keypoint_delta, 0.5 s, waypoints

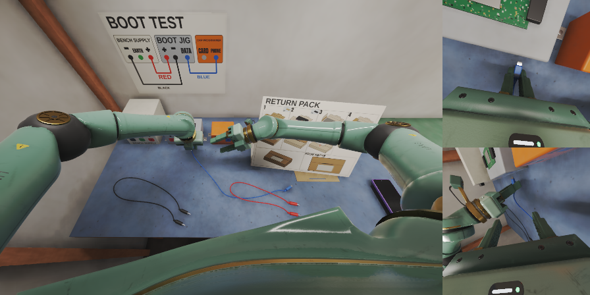R -12 486 348, -86 50 -1, 50 86 0, 65. L -132 567 400, -1 97 25, 100 1 1, 12. Base. Head -13 55. Camera 602, 0 82 57, 100 0 0

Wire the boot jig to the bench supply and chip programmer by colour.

R500500500 L500500504488500499512500499 B500500500
